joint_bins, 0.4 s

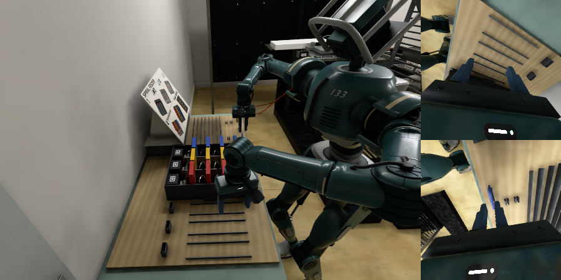R joints 80 88 -93 138 -99 82 -27, 282 -322 97, -1 0 -100, 98 -22 -1, 17. L joints 99 42 -102 95 -83 79 144, 497 186 148, 3 -6 -100, 100 4 3, 72. Torso joints 424. Base. Camera 640 605 678, -16 -82 -55, -97 22 -5

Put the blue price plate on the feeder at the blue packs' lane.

117 124 121 123 114 115 129 39 128 128 128 128 128 128 128 166 128 128 128 128
